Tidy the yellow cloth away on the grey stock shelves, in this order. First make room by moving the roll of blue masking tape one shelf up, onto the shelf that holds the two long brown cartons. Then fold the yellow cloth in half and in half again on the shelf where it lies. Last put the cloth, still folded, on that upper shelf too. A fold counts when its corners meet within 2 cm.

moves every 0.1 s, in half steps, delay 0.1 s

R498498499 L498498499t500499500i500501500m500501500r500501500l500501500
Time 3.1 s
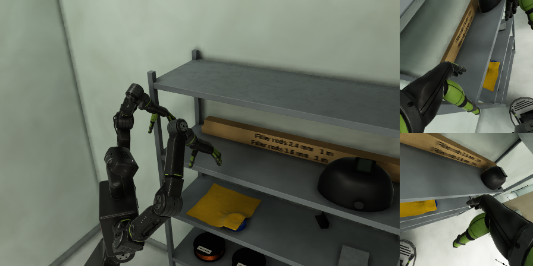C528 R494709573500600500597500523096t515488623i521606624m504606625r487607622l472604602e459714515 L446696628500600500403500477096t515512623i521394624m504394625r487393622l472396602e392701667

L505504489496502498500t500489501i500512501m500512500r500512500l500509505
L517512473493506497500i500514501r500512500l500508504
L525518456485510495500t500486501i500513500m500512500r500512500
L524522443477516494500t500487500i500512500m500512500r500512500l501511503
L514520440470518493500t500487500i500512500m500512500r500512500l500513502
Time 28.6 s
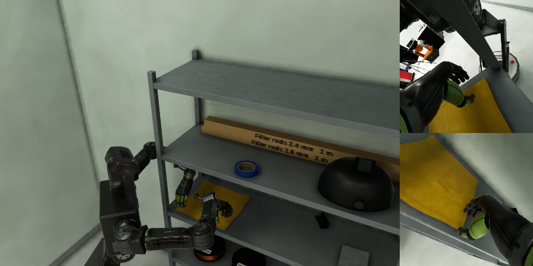C528 R512825616504600497554501584043t515518624i521576626m504575625r487576621l473578609e488764521 L461824650504600498553500585042t515482624i521425625m504424625r488424622l473422609e414775712

R499496497
hold
R498502499 L498502499
R500520500 L498522499
R500540500 L498542499
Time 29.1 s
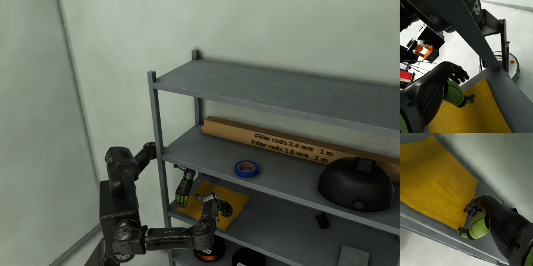C528 R512825616504600497554500584043t515518624i521576626m504575625r487576621l473578609e488764522 L461825650504600498553500585042t515482624i521425625m504424625r488424622l473422609e414775712

R500542500502498501500 L498544499
R499532502 L499534497
R498524499 L498526495
R496522498 L498522495
R496512498 L497512497
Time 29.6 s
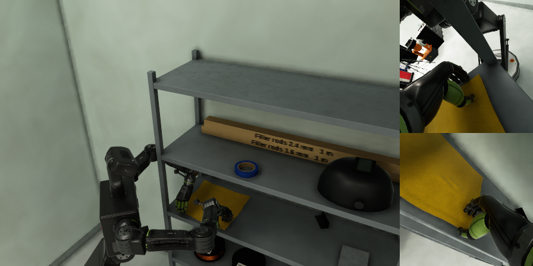C528 R513835617504600498553500584043t515518624i521576626m504575625r487576621l473578609e489770523 L461835650504600498553500585042t515482624i521425625m504424625r488424622l473422609e414779711

R498502499
hold
R499502497
L499500497
L499502497
R499504497
hold
Ri501501499m500501500 Lt500499501
hold
R497504497
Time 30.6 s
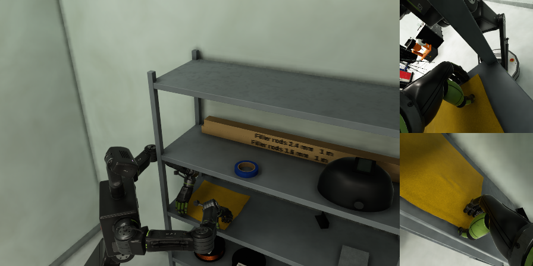C528 R513836617504600498553499585042t515518624i521575625m504575625r487576621l473578609e489771523 L461836650504600498553500585043t515482624i521425625m504424625r488424622l473422609e414780711

Rt500505500i500497501m500496501r500495500l500495500 L498504499t500494500i500505500m500505500r500505500l500504500
R497504497
Rt500505500m500495500r500495500l500495500 Lt500494500i500505500m500505500r500505500
R498508495t500504500i500495500m500494500r500495500l500495500 Lt500494500i500505500m500505500r500505500l500504500
Rt500504500i500495500m500494500r500495500l500495500 Lt500494500i500505500m500505500r500505500l500504500
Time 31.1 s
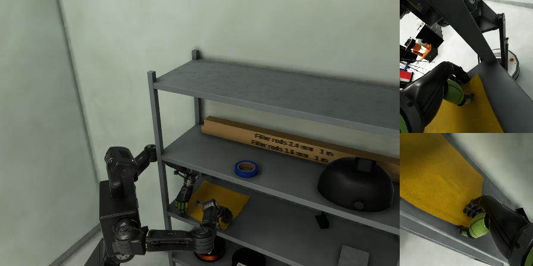C528 R513836618505600499553499585034t515523624i521573625m504571625r487570621l473572609e489771523 L461836650505600498553499585034t515479625i521430625m504430625r488430622l473426609e414780711

Rt500504500i500495500m500495500r500495500l500495500 Lt501493499i500505500m500505500r500505500l500504500
Rt500504500i500495500m500495500r500495500l500495500 Lt501493499i500506500m500505500r500505500l500505500
Rt500504500i500495500m500495500r500495500l500495500 Lt501493500i500506500m500505500r500505500l500505500
Rt500505500i500495500m500495500r500495500l500495500 Li500506500m500505500r500505500l500505500
Rt500505500i500495500m500495500r500495500l500495500 Lt501495500i500506500m500505500r500505500l500505500
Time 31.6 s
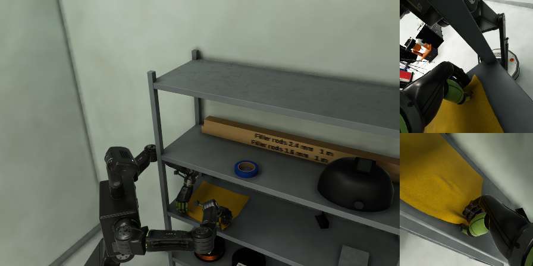C528 R513836618505600499553498585020t515529625i521565625m504562625r487562621l472564609e489771523 L461836650505600498553499585018t514472625i521439626m504438625r488438622l473433610e414780711

Rt500505500i500495500m500495500r500495500l500495500 Lt501494500i500506500m500505500r500505500l500506500
Rt499505500i500495500m500495500r500495500l500495500 Lt501493500i500506500m500505500r500505500l500506500
Rt499505500i500496500m500495500r500495500l500495500 Lt501493500i500506500m500505500r500506500l500506500
Rt500505500i500496500m500495500r500495500l500495500 Lt501493499i500507499m500506500r500506500l500506500
Rt500506500i500496500m500495500r500495500l500495500 Lt501496499i500507498m500506500r500506500l500506500
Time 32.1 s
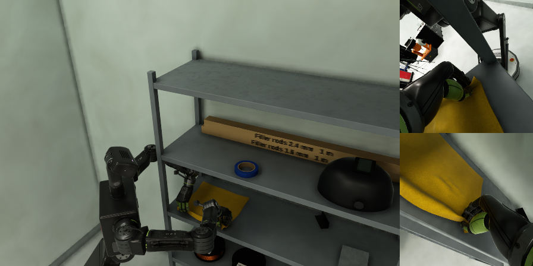C528 R513836618505600499553499585006t515536625i521558625m504555625r487554622l472556609e489771523 L461836650505600498553499585005t514466625i521447626m504445626r487446622l472442610e414780711

Rt500506500i500496501m500495500r500495500l500495500 Lt501497499m500506499r500506500l500506500
Rt500508499i500495500m500494499r500495500l500495500 Lt501495499i499503499m500502499l500506500
Rt500504499i500493499m500499499 L499504497t502484495i499509497m500503498
Rt501511497i500494498m500496498 Lt503472489i498515494m501506496
Rt502523492i499489496m501493497 Lt505465484i498519491m501508495
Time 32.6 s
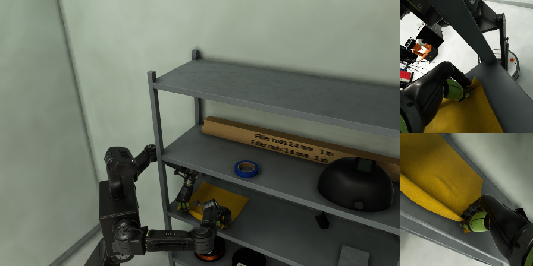C528 R513836618505600499553499585003t515536626i521554626m504553626r487548622l472549609e489771523 L461836650504600498553499585001t514465625i521449626m504449626r487453622l472451610e414780711

Rt503534485i499484492m501490495
Rt504537482i499481491m501489494
hold
Rt504535483
hold
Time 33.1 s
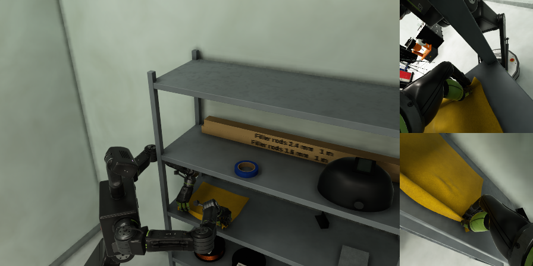C528 R513836618504600499553499585000t514539625i516554625m504553626r487547622l472549609e489771523 L461836650504600498553500585000t514463624i521449626m504449625r487453622l472451610e414780711

Ri503481492
R500494496503502499500 L500490500495498502500i498520491
R502468501509502495500 L502464505486494507500
R503446508515500491500 L507444514481492509500
R505438513518500489500i494482492m500492496 L512440521479490508500m500509496
R509444515519500491500 L514444526481490509500
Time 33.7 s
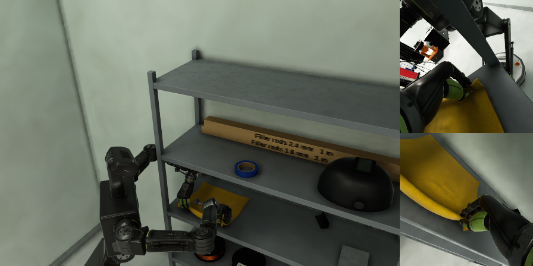C528 R514830619508600504554492584000t519539625i526554626m504550625r487547622l472549609e489769521 L462830652501599489550509586000t515463625i522449626m505449625r487453622l472451610e412779712

R512450521517500492500 L516448532483492508500
R518456528517500492500 L522454534486492507500t504467485m501509495
R520460533518498490500 L523462535489494506500
R523466537515500491500 L524466540491494505500
R522470539515500491500 L526470545494494504500
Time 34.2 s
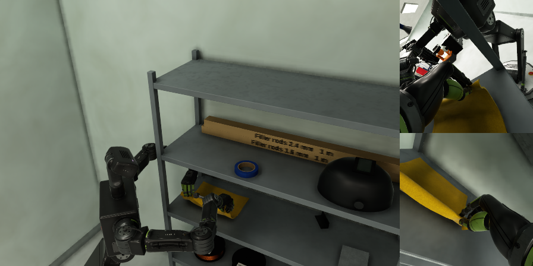C528 R518818626516597520552474581000t520540625i527555626m503548624r487547622l472549609e489769521 L467817660495596474542526587000t515463625i522449626m504449626r487453622l472451610e412778712

R524476540514500493500 L527474546497496503500
R525484540514500493500 L526480545500496500500
R525488540512498492500 L526486543503498499500
R524494540511498494500 L526492543508498497500
R525498540511500494500 L525498540512500497500
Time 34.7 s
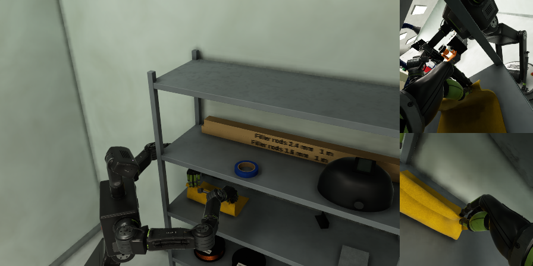C528 R525812639522592532550461578000t520540625i527555626m503548624r487547622l472549609e489771528 L475811673495595470538529588000t515462625i522449626m504449626r487453622l472451610e417776711

R524506540510500493500 L524504540516500494500
R523512537509500495500 L523510537519502493500
R521516536508500497500 L519514535522502490500
R519520531506500496500 L518520533525504489500
R518524528506498496500 L516524527528504487500
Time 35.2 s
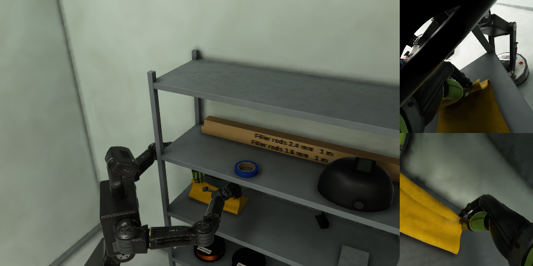C528 R533815650525588539548453575000t520540625i527555626m503549624r487547622l472549609e489777539 L482813685500599484539514591000t515463625i522449626m504449626r487453622l472451610e422774708

R517530525506498496500 L514528522531506486500
R514532522 L510530520534506485500
R510534518503500499500 L509532515534506485500
R509536515 L506534511534506485500
R506538511500498500500 L503540508534508485500e491496505
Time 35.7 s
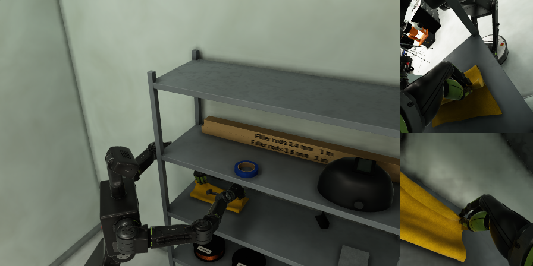C528 R538823658526586543546450573000t520540625i527555626m503549624r487547622l472549609e487783548 L487822693513598512544483588000t515463625i522449626m504449625r487453622l472451610e421773708

R505538509495498502500 L502542505534508485500
R505528504495500502500 L499532502525506489500t504467484
L498514499511504494500
hold
hold
